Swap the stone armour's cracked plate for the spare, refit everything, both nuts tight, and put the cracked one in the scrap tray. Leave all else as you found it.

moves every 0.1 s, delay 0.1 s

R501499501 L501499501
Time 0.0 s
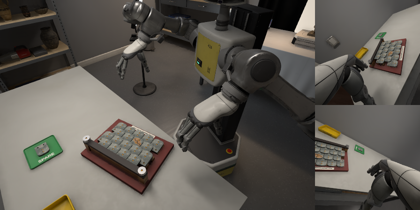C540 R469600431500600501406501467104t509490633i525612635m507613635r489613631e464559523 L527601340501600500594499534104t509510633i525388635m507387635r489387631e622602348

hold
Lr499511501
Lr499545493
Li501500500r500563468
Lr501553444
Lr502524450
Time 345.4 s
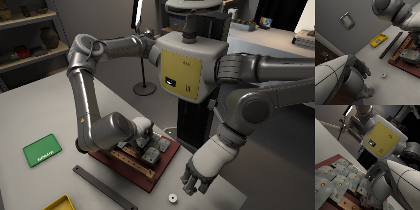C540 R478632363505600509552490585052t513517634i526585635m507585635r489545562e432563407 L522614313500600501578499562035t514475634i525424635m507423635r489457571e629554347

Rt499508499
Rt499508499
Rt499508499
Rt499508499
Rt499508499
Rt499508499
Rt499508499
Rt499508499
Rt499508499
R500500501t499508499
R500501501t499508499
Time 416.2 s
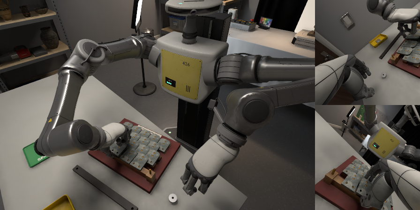C540 R458628353506600507553491584052t513516634i526585636m507585635r489546561e432567406 L522614313500600501578499562035t514475634i525424635m507423635r489457571e629554347

R500499502t498507499
Rt498507499
R501500503t498507499m500497500
R501500503500500501500t498507499
Rt498507499
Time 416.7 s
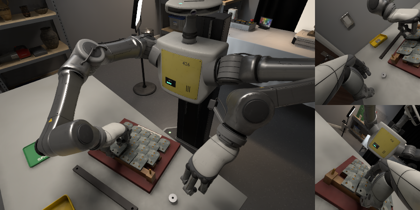C540 R458629353505600507553491584052t513516634i526585636m507585636r489546561e432567406 L522614313500600501578499562035t514475634i525424635m507423635r489457571e629554347

Rt498507499
Rt500507499i500496499m500495499
Rt500498501i501500500m501500500r500498509
Ri500501500m500501500
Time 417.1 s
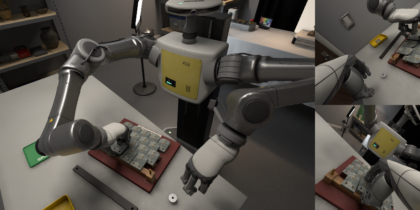C540 R458629353505600507553491584041t514523633i526580635m507580635r489545563e432567406 L522614313500600501578499562035t514475634i525424635m507423635r489457571e629554347

Rr500498507
Rt500499500r500500503
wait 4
Rt500498500i500502500m500502500
Rt499494500i500506500m500506500
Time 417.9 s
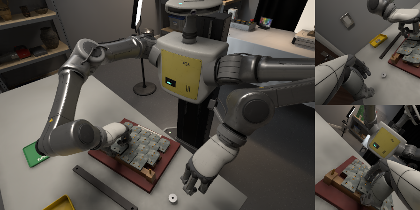C540 R458629353505600507553491584047t513519634i525582635m507582635r489544571e432567406 L522614313500600501578499562035t514475634i525424635m507423635r489457571e629554347

Rt499491500i500509500m500509500
Rt498489500i500510500m500511500
Rt498489500i500511500m500511500
hold
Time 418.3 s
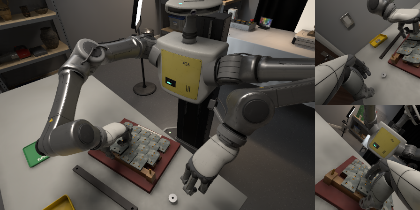C540 R458629353505600507553491584071t511507634i525594635m507595635r489544571e432567406 L522614313500600501578499562035t514475634i525424635m507423635r489457571e629554347

hold
hold
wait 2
R500500502497500501500
R500501502495500502500
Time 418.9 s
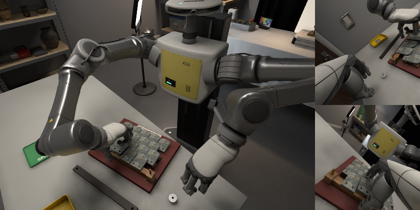C540 R459629353504600506553492585079t511503634i525598635m507598635r489544571e432566406 L522614313500600501578499562035t514475634i525424635m507423635r489457571e629554347

R500500502495500502500
R501501502495500502500
R501501502495500503500
R500500502496500503500
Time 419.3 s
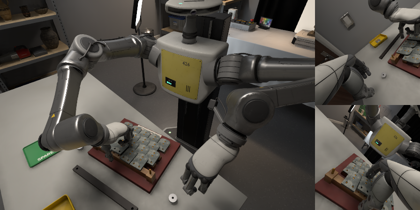C540 R459630353501600499553501585079t511503634i525599635m507598635r489544571e430563409 L522614313500600501578499562035t514475634i525424635m507423635r489457571e629554347

hold
R500499502499500500500
hold
hold
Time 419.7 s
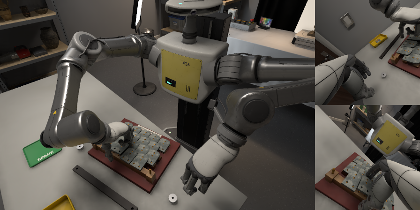C540 R458630353499600497553503585079t511503634i525598635m507598635r489544571e430562409 L522614313500600501578499562035t514475634i525424635m507423635r489457571e629554347

Ri500498500m500498500
Rt501503500i500495500m500495500
Rt501507500i500491500m500492500
Rt502510500i500490500m500490500
Rt502510500i500489500m500489500
Rt501509500i500495500m500495500
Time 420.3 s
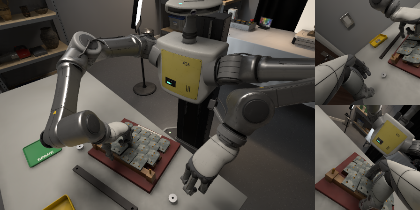C540 R458630353499600497553503585061t512511634i525588635m507589635r489544571e430562409 L522614313500600501578499562035t514475634i525424635m507423635r489457571e629554347

Rt500503500i500496500m500496500
Rt500503500i501500500m501500500
Rt500501500i500498500m500498500r500500499
Rt500502500r500500497
Rt500503500i499496500m500496500
